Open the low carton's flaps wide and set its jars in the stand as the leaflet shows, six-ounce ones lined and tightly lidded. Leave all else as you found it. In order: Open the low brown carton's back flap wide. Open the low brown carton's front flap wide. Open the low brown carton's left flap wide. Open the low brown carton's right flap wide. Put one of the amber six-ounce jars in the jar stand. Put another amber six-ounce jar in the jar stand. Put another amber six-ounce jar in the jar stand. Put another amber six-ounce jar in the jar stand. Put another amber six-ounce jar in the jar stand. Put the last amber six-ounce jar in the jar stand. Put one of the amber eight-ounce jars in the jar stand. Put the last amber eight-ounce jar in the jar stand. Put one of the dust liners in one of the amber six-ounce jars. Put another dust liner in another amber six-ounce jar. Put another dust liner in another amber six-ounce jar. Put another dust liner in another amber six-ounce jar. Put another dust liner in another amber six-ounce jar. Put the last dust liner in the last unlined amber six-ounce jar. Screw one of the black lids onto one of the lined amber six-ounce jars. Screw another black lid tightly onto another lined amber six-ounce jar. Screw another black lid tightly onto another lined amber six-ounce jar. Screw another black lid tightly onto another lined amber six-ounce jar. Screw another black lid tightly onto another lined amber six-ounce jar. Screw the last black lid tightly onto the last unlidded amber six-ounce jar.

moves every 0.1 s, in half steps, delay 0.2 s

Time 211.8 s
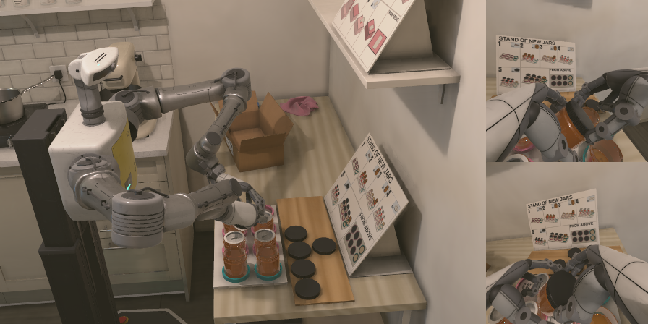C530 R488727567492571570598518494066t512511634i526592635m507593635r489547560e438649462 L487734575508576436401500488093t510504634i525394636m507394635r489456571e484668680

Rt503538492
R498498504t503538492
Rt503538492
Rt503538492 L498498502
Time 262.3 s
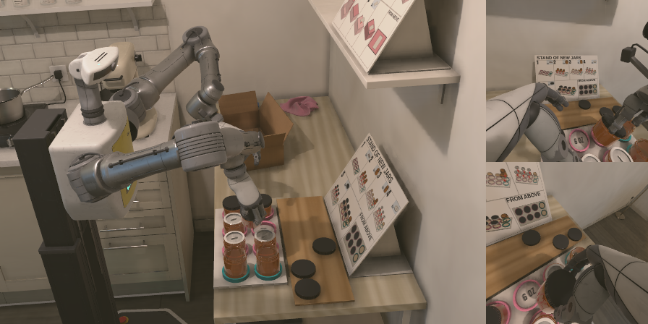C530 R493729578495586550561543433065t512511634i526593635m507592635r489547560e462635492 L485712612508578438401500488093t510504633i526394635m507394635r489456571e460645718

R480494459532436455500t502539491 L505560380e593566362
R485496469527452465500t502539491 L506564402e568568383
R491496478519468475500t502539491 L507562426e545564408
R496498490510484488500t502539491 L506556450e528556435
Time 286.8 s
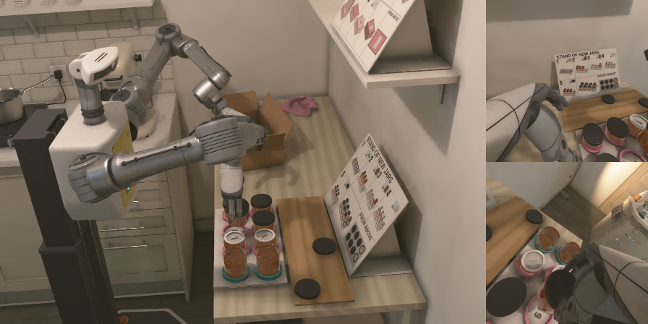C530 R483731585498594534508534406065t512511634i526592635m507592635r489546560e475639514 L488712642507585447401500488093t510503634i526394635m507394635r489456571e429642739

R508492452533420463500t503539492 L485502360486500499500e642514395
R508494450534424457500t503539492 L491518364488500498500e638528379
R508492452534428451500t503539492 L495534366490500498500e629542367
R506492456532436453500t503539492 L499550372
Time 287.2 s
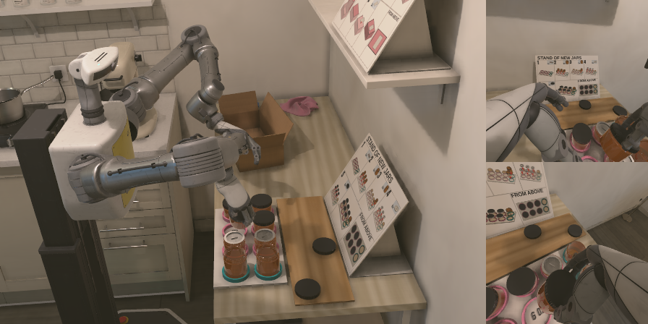C530 R485730578494587550560543432065t512511634i526592635m507592635r489546560e465639493 L485712617507579439401500488093t510503634i526394635m507394635r489456571e451643725

R507494462530444459500t503539492m500482497e402534404 L506558382
R505496470523456467500t503539492e426522437 L506564402
R503496480517470477500t503539492 L507564426
R502496492510486488500t503539491 L506556450500498498500
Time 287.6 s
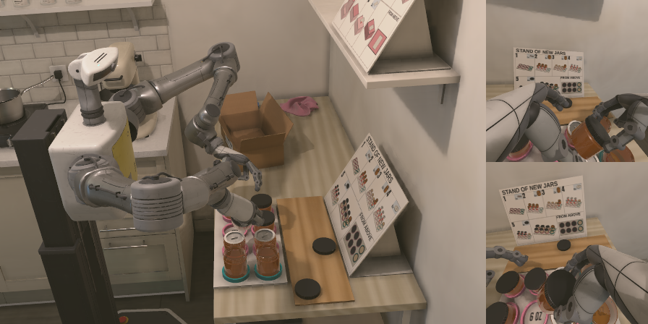C530 R487728570492575565594528479065t512511634i526592635m507592635r489546560e445646468 L486721589507577436401499488093t510503634i526394635m507394635r489456571e475653697

Rt503539491 L505546466
Rt503539492 L501526484
Rt503539492 L500510496
Rt503539492
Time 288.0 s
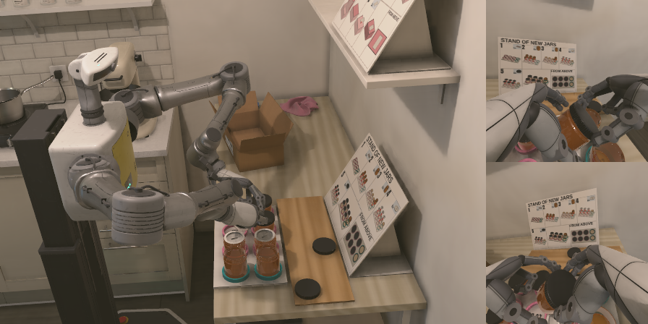C530 R488728567491571570598518494065t512511634i526592635m507592635r489546560e438648463 L487734575508577436401500488093t510503634i526394635m507394635r489456571e484666680

Rt503539491
Rt503539491 L498498504
Rt503539492
R496500504t503539492 L498498504
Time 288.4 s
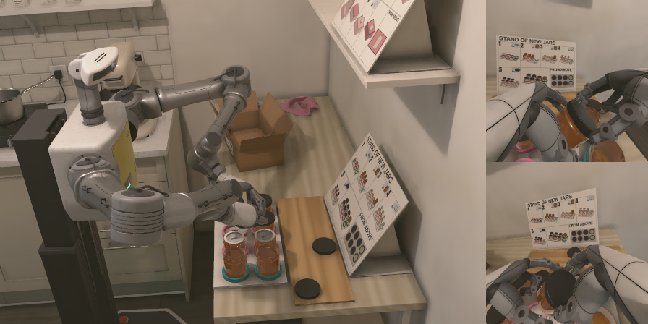C530 R488728567491571570598518494065t512511634i526592635m507592635r489546560e438648462 L487734575508577436401500488093t510503634i526394635m507394635r489456571e484666680

R496500506t503539492 L498498508
Rt503539491 L498498508
R498498506t503539491
Rt503539492
Rt503539492
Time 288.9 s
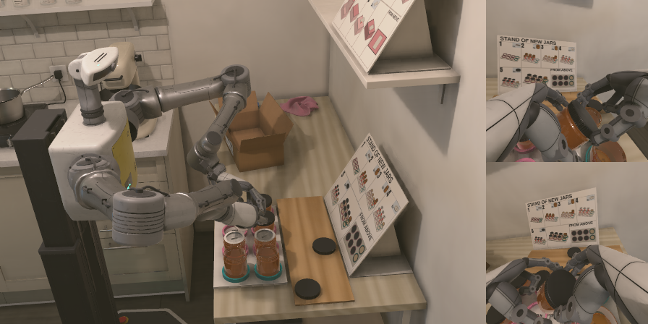C530 R488728567491571570598518494065t512511634i526592635m507592635r489546560e438648463 L488734576508577436401500488093t510503634i526394635m507394635r489456571e483666681

Rt503539492 Li500503500m500501500
Rt503539491 L498498500t501496500i500506500m500505500
Rt503539491 L498500496t501493500i500509500m500508500
Rt503539492 L498500496t502491500i500510500m500510500
Rt503539492 Lt502490500i500510500m500510500
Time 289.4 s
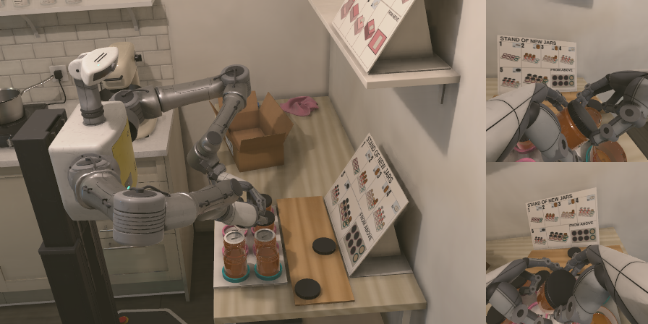C530 R488728567491571570598518494065t512511634i526592635m507592635r489546560e439649463 L488734576508577436401500488086t510501634i526399635m507398635r489456571e484666680

Rt502539492 Lt502490500i500510500m500511500
Rt502539492 Lt502489500i500511500m500511500
Rt502539491 Lt500499500i500502500m500501500
Rt503539491 Lt501483499i499507500m500506499r500500498
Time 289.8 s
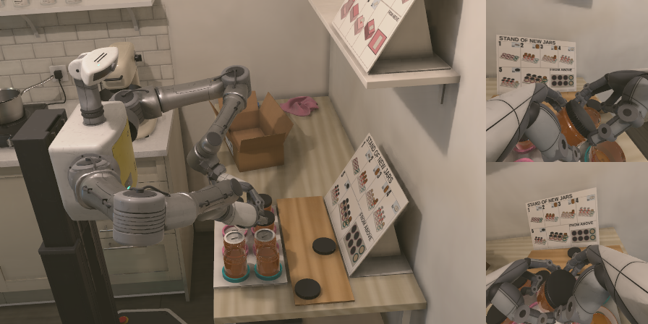C530 R488728567491571570598518494065t512511634i526592635m507592635r489546560e439649463 L488734575508577436401500488065t512491634i526410635m507409635r489456571e484666680

Rt502539492 Lt502468496i499514499m499512497r500500497
Rt502539492 Lt503461493i498519498m499517496r500500497
R496498504500504506500t502539491 Lt503463493r500500497
R496498504497520522500t502539491 Lt503461491i498521497m500519495r500500497
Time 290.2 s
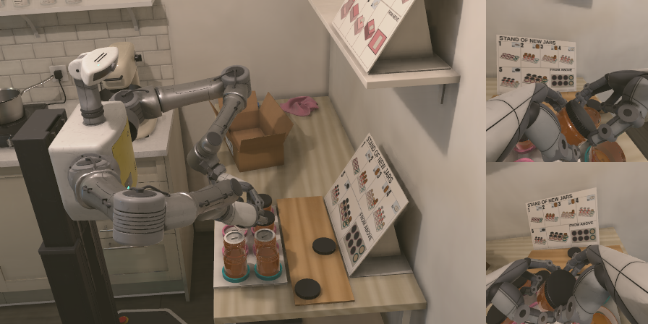C530 R488728567491571570598518494065t512511634i526592635m507592635r489546560e439648463 L488734575508577436401500488063t512489634i526410635m507410635r489456569e484666680

R498498504495540538500t502539492 L498498502t503461492m500519496r500500497
R498498504492558556500t502539492 L498498502t503461492r500499497
R498498504491568568500t502539491e552472548 Lt503462492r500499497
R498498506491572574500t502539491 Lt503462491r500499497
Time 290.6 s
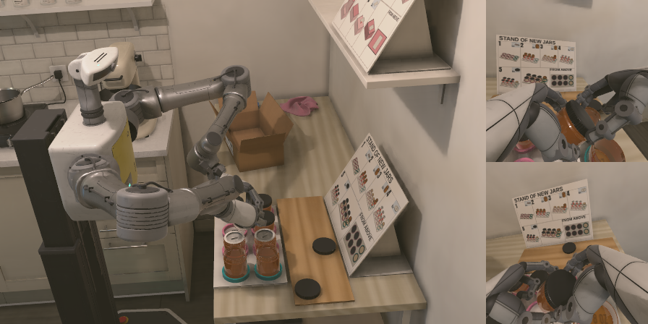C530 R488728568491571570590536475065t512511634i526592635m507592635r489546560e443646467 L487734575508577436401500488062t512489634i525411635m507410635r489456565e484666680

R500496506491572574500t502539491 Lt503461491r500499497
R498498504491572574500t502539491 Lt503462492
R500498504491572574500t502539491e548502544 Lt503462492r500499499
R500498504491574574500t502539491 Lt503462492r500499499
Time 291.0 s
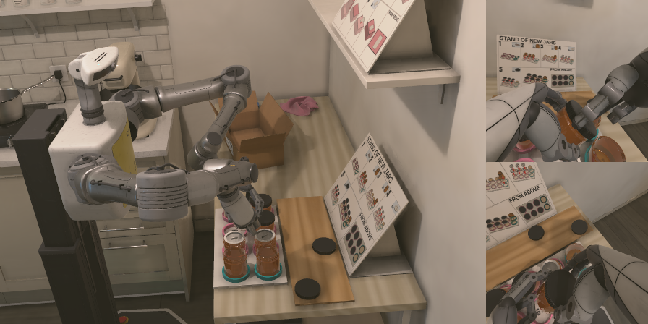C530 R488728568491571570539568437065t512511634i526593635m507592635r489546560e453642476 L488734575508577436401500487062t512489634i525410635m507410635r489455561e484666680

R500498504491574574500t502539491 Lt502462492
R500500502493574574500t502539491 Lt502462492
R500500502493574574500t502539491 Lt502462492
R500500500493572572500t502539492e527536517 Lt502462492
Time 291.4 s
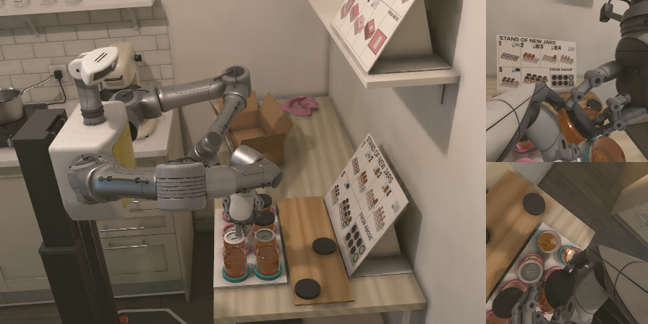C530 R488728568491571570466564431065t512511634i526593635m507592635r489546560e461646483 L488734575508577436401500487062t512489634i525410635m507410635r489454560e484666680

R500500502493572572500t502539492 Lt502462492
R500500502493574574500t502539492 Lt502462492
R500502500493574574500t502539491 Lt502462492i499521497
R500502498493574574500t502539491 Lt502462491
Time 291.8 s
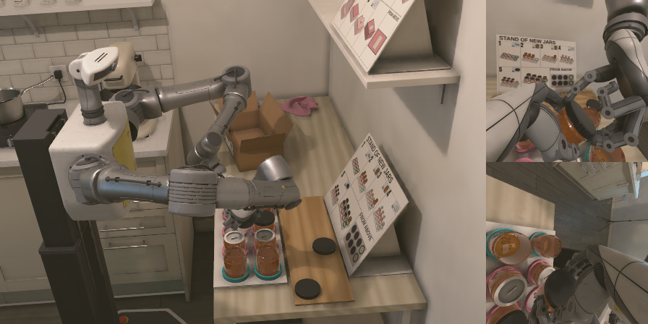C530 R488728569491570570412527462065t512511634i526593635m507592635r489546560e464653484 L488734575508577436401500487062t512489634i525410635m507410635r489454560e484666680

R498502498493574572500t502538492e489536476 Lt502462492
R498502500493574574500t502538492m500482496 Lt502462492
R498500500493574574500t502539492 Lt502461492
R496500500493574574500t502539492 Lt502461492
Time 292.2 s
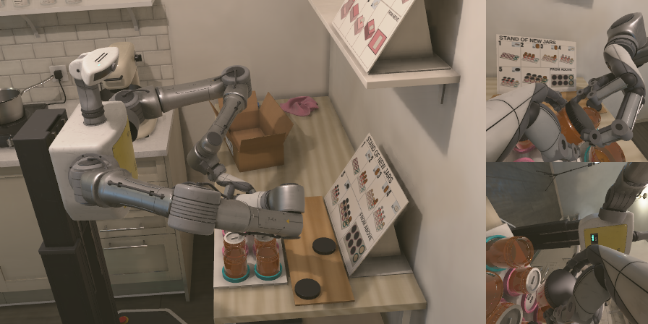C530 R489728568492571570404476512065t512511634i526593635m507592635r489546560e462660479 L487734575508577436401500487062t512489634i526411635m507410635r489454560e484666680

R496500500495572568500t502539492 Lt502462492
R496502500496560556500t502539491e463512461 Lt502462492
R496502500498542542500t502539491 Lt502462492m499520495
R498502500497524524500t502538492i496479498 Lt502463492
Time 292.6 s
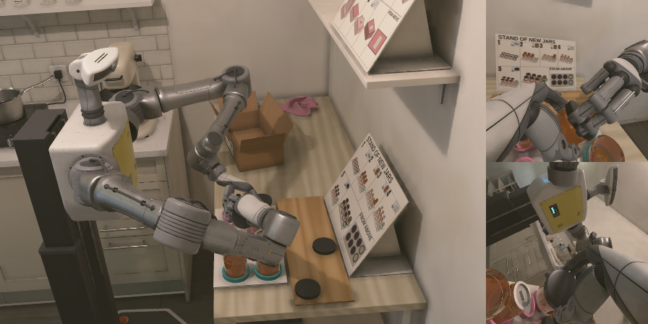C530 R489728568492571570442439555065t512511634i528593635m508593635r489546560e455664471 L487734575506577436401499489062t512488634i526411635m508410636r489454560e484666681

Rt503538492 Lt502462492
R500502498t503538492 Lt502462492
Rt503538492 Lt502461492
Rt503538492 Lt501474497i499513499m499512497
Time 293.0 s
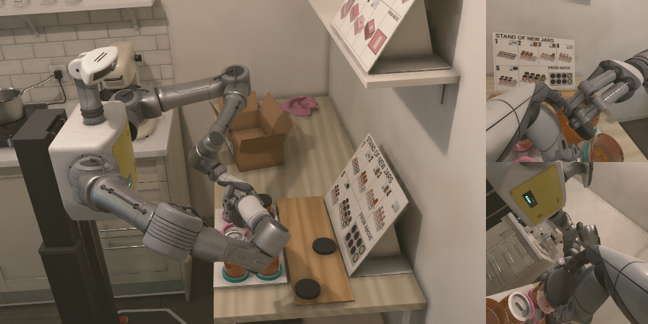C530 R489728568492571570457434562065t512512634i529593635m509593635r489546560e453664469 L487735575505577436401498490061t512489634i526412636m507411636r489453560e483666681

R498502498500504502500t503538492 Lt500494500i500503500m500503500
R498502500500502500500t504538492 Lt500501500i500499500m500499500
R498502500500500500500t504538492 L498494506
R498500500500498500500t504538492 L496490508
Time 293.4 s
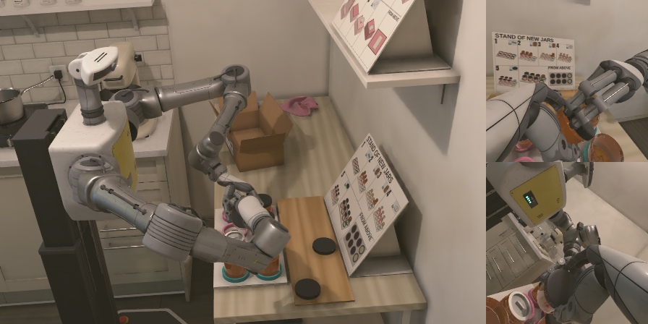C530 R489728568492570570457434561065t512512634i528593635m508593635r489546560e453664469 L487734575505577436401498490063t512490634i527411636m507410636r489453560e483665681

R498498502500498498500t504538492 L495476520t500499500i499500500m500500499
R498498504498494494500t504538492 L493458538t500502500i500497500m500497500
R494498512496488490500t504538492 L490440562t499506500i500493500m500493500r500501504
R491498524491476482500t504538492 L489430584t499507500i500491500m500491500r500501505e452432594
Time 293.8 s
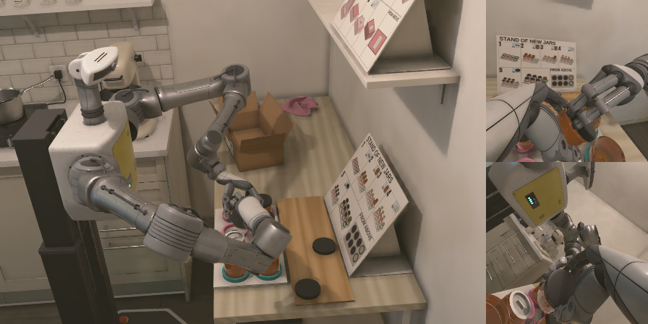C530 R489728568492570571455434560065t512512634i527593635m507593635r489546560e453664470 L487732577508577436401500488067t512492634i526409636m507408636r489453560e483664682

R489500538483462471500t504538492 L490430604t499508500i499490500m500491499r500501506e430428619
R486500551478448461500t504538492 L490436618t499507500i499491500m499491499r500501506e409436636
R482500561474438455500t504538492 L493448628504502502500i500495500m499495500r500501505e387446640
R480502565472430451500t504538492 L497464632508502502500m500498500r500501504e373458635
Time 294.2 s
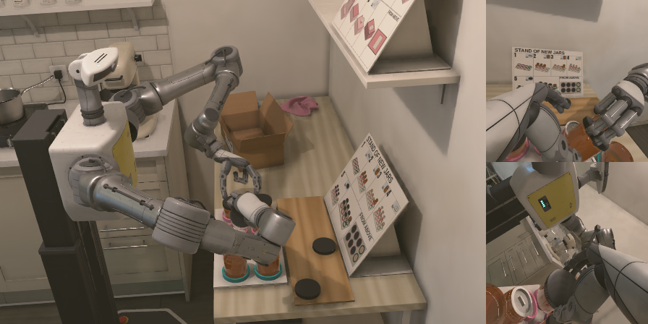C530 R487729573490577563433448553065t512512634i527593635m507592635r489546560e462659479 L485718596509577436401501487086t510500634i526398636m507398636r489455566e468648707

R480500565470426453500t504538492 L505480634510500502500e364472621
R478500565466422459500t504538492 L511492634514500503500
R478502565465420467500t504538492e551436674 L513500634516500503500
R480504565463418475500t504538492 L513504634516500503500
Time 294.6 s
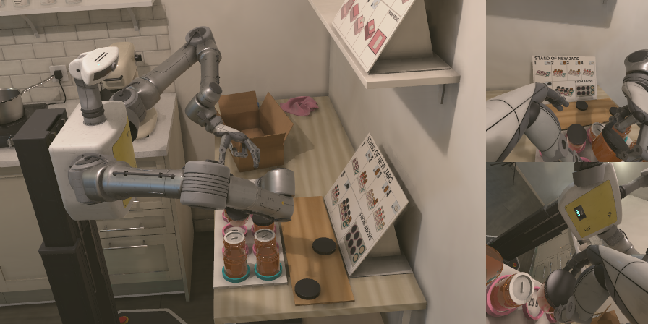C530 R484730585492590542403483517065t512512634i527593635m507592635r489546560e474646504 L486712623508580441401501487093t510504634i526394636m507394635r489456571e441642732

R480504563461418477500t504538492 L515506634516500501500
R480510557463414477500t504538492 L515506634518500501500
R482524543473412481500t504538492e494488662 L515506630518500501500
R487538527483412487500t504538492e491502632 L515506628518500503500
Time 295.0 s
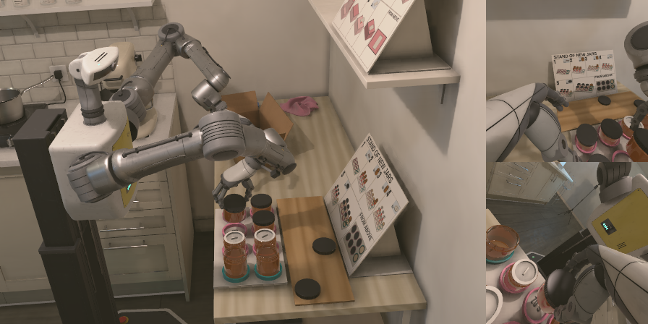C530 R480732595493598517405498468065t512512634i527593635m507592635r489546560e479638532 L488713648507586449401500487093t510504634i526394636m507394635r489456571e420643743

R492546510492418492500t504538492e492512594 L515506624518502503500
R496546500498428498500t504538492e494514562 L512504614516502501500
R496538496500446500500t504538492e498516540 L509504590514500499500
R496522498500466500500t504538492 L506502560510500500500
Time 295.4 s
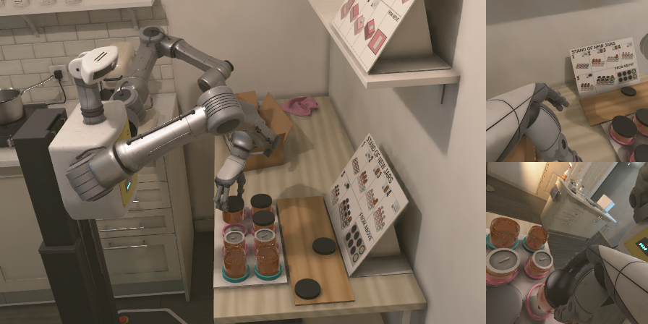C530 R478740602499600500446500416065t512512634i527593635m507592635r489546560e477638562 L492715679504592461401500488093t510504634i526394636m507394635r489456571e398647749

R498510498500484500500t504538492 L501500528
Rt504538492
R498498498500500498500t504538492
R496498498t504538492 L498498496
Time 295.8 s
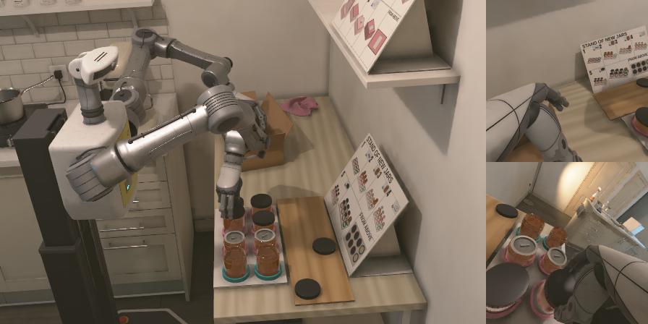C530 R478745602498600500465500406065t512512634i527593635m507592635r489546560e477639564 L493716690504594466401500488093t510504634i526394636m507394635r489456571e394648750

Rt504538492
Rt504538492
Rt504538492
R498498494t504538492 L498498494
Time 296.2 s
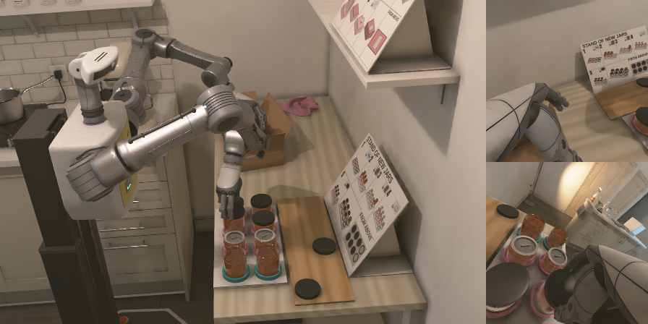C530 R478745602499600500465500406065t512512634i527593635m507592635r489546560e476639565 L493716690504594466401500488093t510504634i526394636m507394635r489456571e394648750

R498498492t504538492 L498498490
Rt504538492
Rt504538492
Rt504538492m500482497
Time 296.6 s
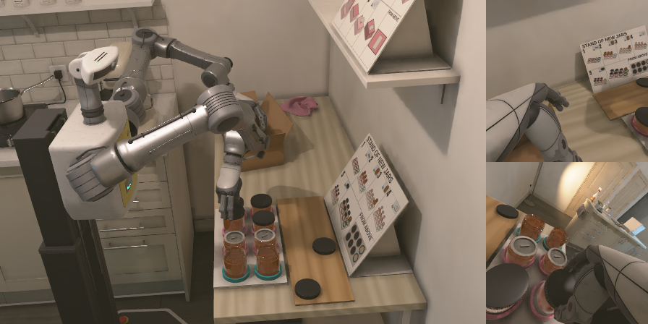C530 R478745601499600500465500406065t512512634i527593635m507592635r489546560e476639564 L493716689504594466401500488093t510504634i526394636m507394635r489456571e395648750

Rt504538492
R498500498t504538492
R496510496t504538492
R496520496502500498500t504538492
R496526496t504538492
R498526498t504538492
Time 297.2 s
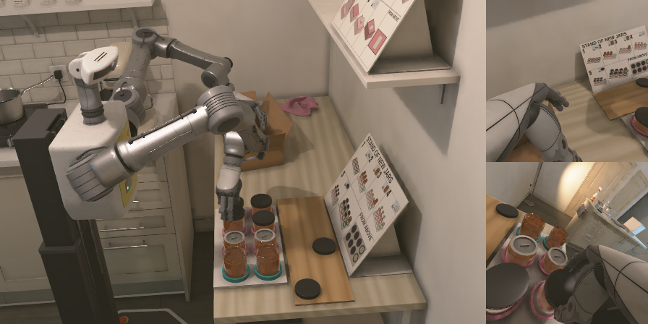C530 R478747601499600501465500406065t512512634i527593635m507592635r489546560e477640564 L493716689504594466401500488093t510504634i526394636m507394635r489456571e394648750

R498524498500500498500t504538492
R498522498t504538492e508526502
R498514498t504538492e508522498
Rt504538492
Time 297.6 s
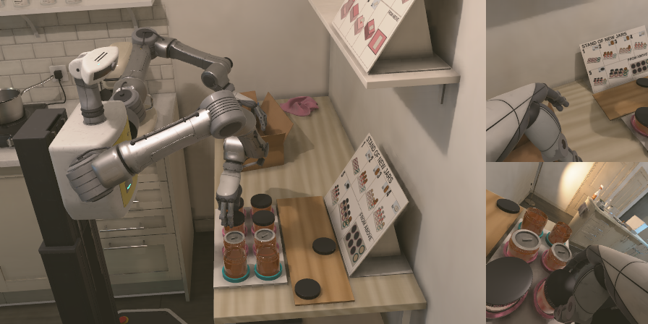C530 R478752601500600501465501406065t512512634i527593635m507592635r489546560e478644565 L493716689504594466401500488093t510504634i526394636m507394635r489456571e394648749

Rt504538492
Rt504538492
Rt503531495i497483499m500485498
Rt501512499i499493500m500494499
Rt500499500i501500500m500500501
Ri500501500m500501500
R498502498i500501500
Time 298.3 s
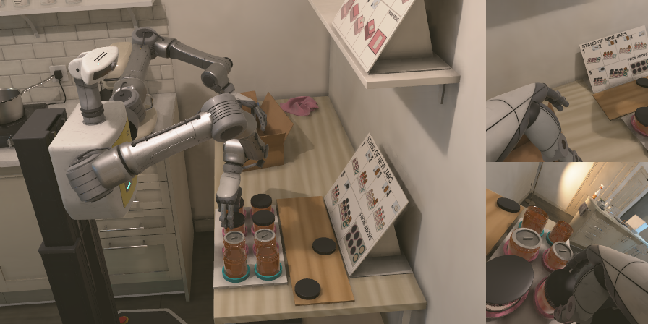C530 R478753601501600501465501406066t512511634i526593635m507593635r489546560e479645565 L493716689504594466401500488093t510504634i526394636m507394635r489456571e395648749

Rt500501500i500501500m500501500
Rt500499500i500502500m500502500
Rt499494500i499506500m500506500r500499503
Rt498489499i499509500m500509499r500499506
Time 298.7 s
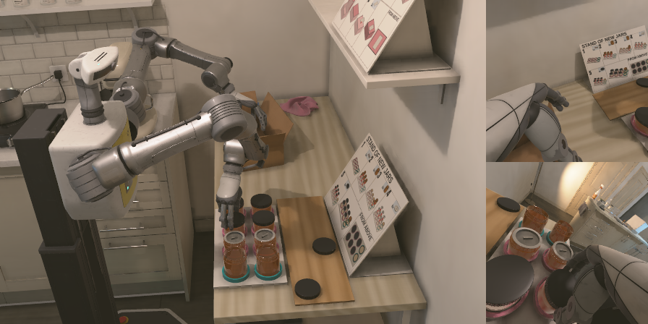C530 R478753601500600501465501406070t512509634i527595635m507595636r489546560e479645565 L493716689504594466401500488093t510504634i526394636m507394635r489456571e395648749

Rt499491500i499508500m500508500r500499507
Rt499496500i500503500m500504500r500499506
Rt500501500m500500501r500499505
R498496498i500498500m500498500
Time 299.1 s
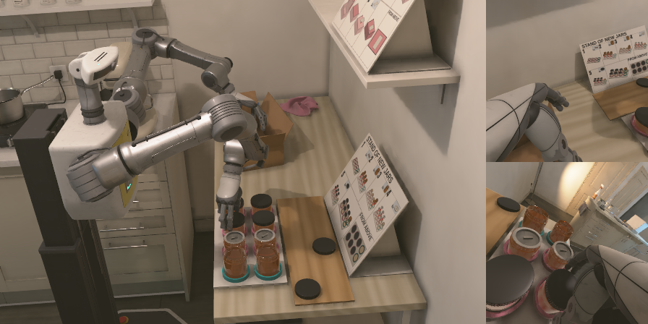C530 R478753601500600501465501406089t510499633i526605635m507604635r489545567e479645565 L493716689504594466401500488093t510504634i526394636m507394635r489456571e394648750

R498476498t500501500i500497500r500499502
R500454498500498500500
R518448491500492500500m500499500
R539458484500484500500
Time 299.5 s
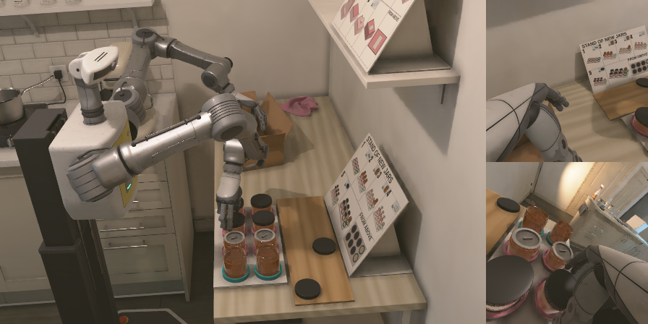C530 R478750601501600501465501406086t510500634i526602635m507602635r489543571e478642564 L493716689504594466401500488093t510504634i526394636m507394635r489456571e394648750

R565478476500472500500
R587492469500462500500
R607500464500454500500
R621502459500448500500e505506484
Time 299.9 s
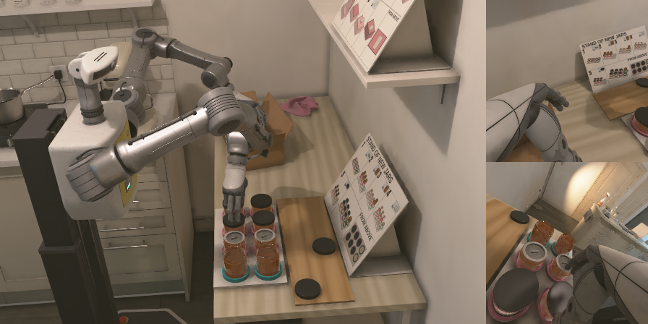C530 R488743598500600501480501402085t510500634i526602635m507602635r489543571e478639560 L493716689504594466401500488093t510504634i526394636m507394635r489456571e395648749

R628502457500446498500
R628502455500444496500
R626516455500446496500
R624534457500448496500
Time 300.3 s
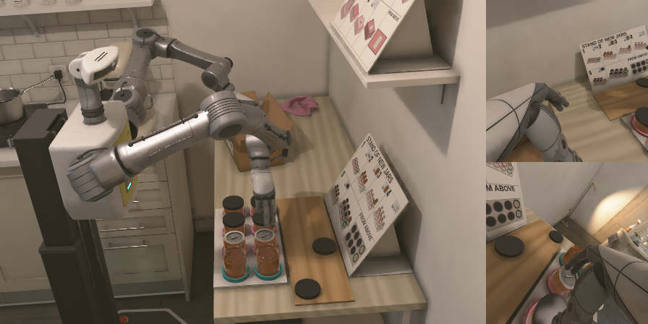C530 R513744590498600501516501401085t510500634i526602635m507602635r489543571e479641554 L493716689504594466401500488093t510504634i526394636m507394635r489456571e394648750

R619548459500450496500
R611550462500452496500
R589542469500462496500
R563530476500472496500
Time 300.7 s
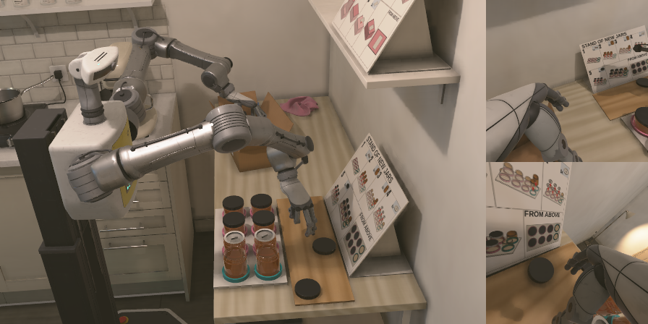C530 R536750583498600500547501412085t510500634i526602635m507602635r489543571e482648550 L493716689504594466401500488093t510504634i526394636m507394635r489456571e394648750

R534516487
R512506496502494496500
hold
hold
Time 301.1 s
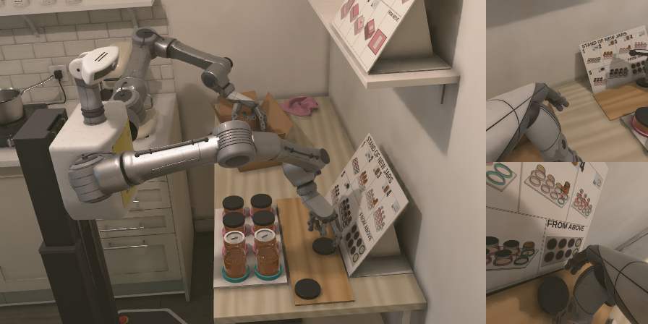C530 R551757578498600499564501423085t510500634i526602635m507602635r489543571e484656547 L493716689504594466401500488093t510504634i526394636m507394635r489456571e394648750

R498510498
R498524500502502498500
R496530500
R496530500500500498500
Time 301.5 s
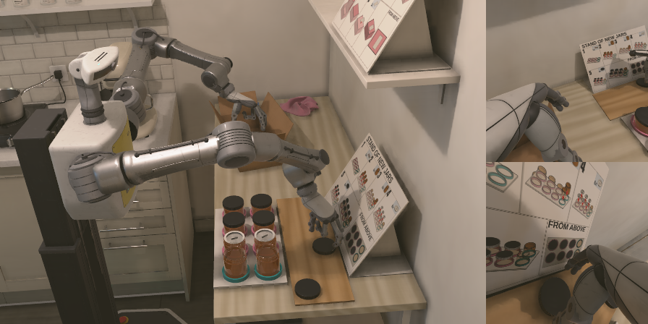C530 R551759578499600500564500423085t510500634i526602635m507602635r489543571e485658547 L493716689504594466401500488093t510504634i526394636m507394635r489456571e394648750

R498528498500500498500
R498524498e503522516
R498512498
hold
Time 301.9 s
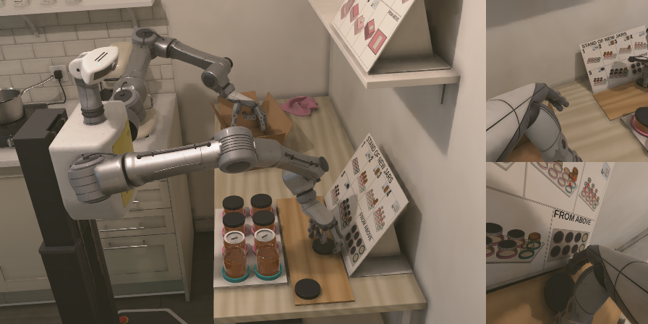C530 R551765579500600500564500423085t510500634i526602635m507602635r489543571e485662549 L493716689504594466401500488093t510504634i526394636m507394635r489456571e394648750

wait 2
Rt500503500i500498500m500498500
Rt501506500i500495500m500495500
Ri500495500m500495500
Rt501506500i500495500m500495500
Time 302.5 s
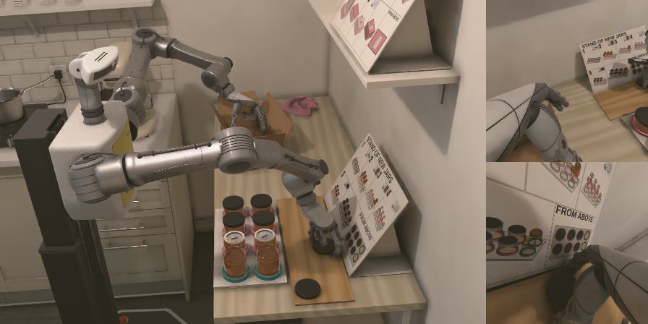C530 R551766579501600500564500423082t511502634i526600635m507600635r489543571e485662550 L493716689504594466401500488093t510504634i526394636m507394635r489456571e394648750

Rt501505500i500495500m500495500
Rt501505500i500495500m500495500
Rt500500501i500495500m501500500
Rt500508500i499497500m500497499
Rt502524498i499491500m500490498r500501497
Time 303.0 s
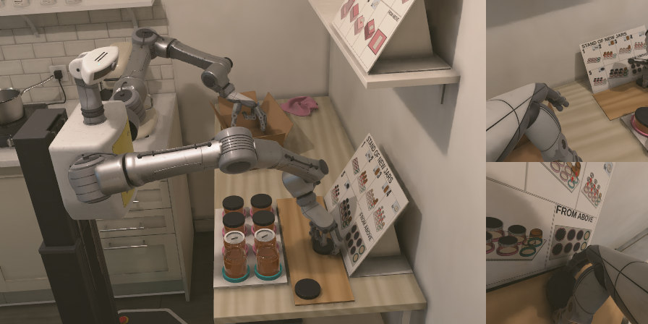C530 R551766579501600500564500423070t511507634i526593635m507594636r489543571e485662550 L493716689504594466401500488093t510504634i526394636m507394635r489456571e394648750

Rt503538494i498484499m499483497r500500497
Rt503539493i498481499m500482497r500500497
R498496498t503539492i498479498m500480496r500500497
R496478498t503538492r500500497
